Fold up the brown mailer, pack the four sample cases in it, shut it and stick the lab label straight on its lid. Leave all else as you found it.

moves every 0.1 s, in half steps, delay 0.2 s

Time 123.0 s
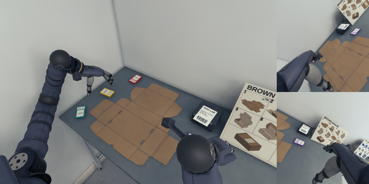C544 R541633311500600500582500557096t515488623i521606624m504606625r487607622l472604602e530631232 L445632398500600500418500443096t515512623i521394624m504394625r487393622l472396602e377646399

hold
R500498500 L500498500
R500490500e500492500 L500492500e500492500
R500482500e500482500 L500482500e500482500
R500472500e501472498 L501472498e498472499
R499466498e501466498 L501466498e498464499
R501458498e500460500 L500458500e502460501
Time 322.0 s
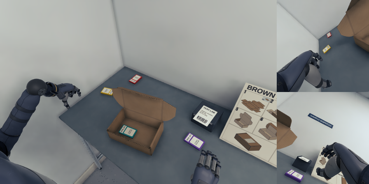C544 R547666326534546582531412536046t515516624i521577625m504578625r487578622l472580610e557619223 L397657408496600508456506410050t515498625i515409625m506457574r490460566l479461559e340650331

L436558522506500531500
L461564513507500527500
L484534506
L498508501
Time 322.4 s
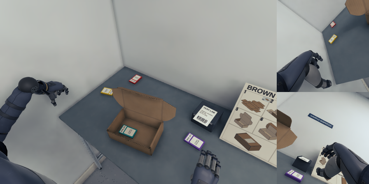C544 R547666326534546582531412536046t515516624i521577625m504578625r487578622l472580610e557619223 L380664414476596512455500411050t515498625i515409625m506457574r490460566l479461559e334647328

hold
hold
hold
B501500499
B508500494
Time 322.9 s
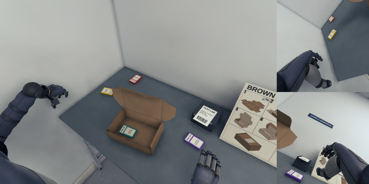C544 R547666326534546582531412536046t515516624i521577625m504578625r487578622l472580610e557619223 L378666414473595514455500411050t515498625i515409625m506457574r490460566l479461559e334647327

B522500484
L503502503499500502500 B537499472
R506506508 L508504510 B549498463
L510504511 B556498458
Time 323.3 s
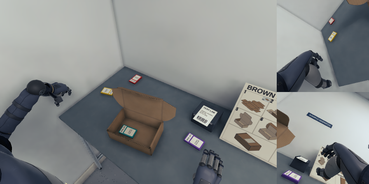C544 R553666327538545581532412535046t515516624i521577625m504578625r487578622l472580610e560619225 L388665422474595516452501413050t515498625i515409625m506457574r490460566l479461559e341647338

B558498459
B554498461
B546498466
B533499476
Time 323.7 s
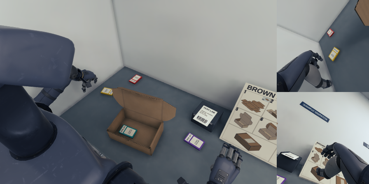C544 R573667333547546575536412531046t515516624i521577625m504578625r487578622l472580610e567619230 L422666448475595518441500419050t515498625i515409625m506457574r490460566l479461559e364647369

L495498495 B518500488
R495496497
hold
hold
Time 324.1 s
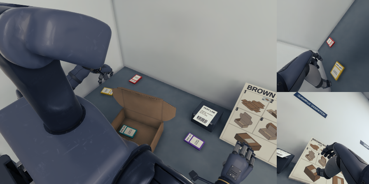C544 R582667335550546573538412529046t515516624i521577625m504578625r487578622l472580610e570619231 L435666456475595519438499422050t515498625i515409625m506457574r490460566l479461559e373647380

L500500500
hold
hold
hold
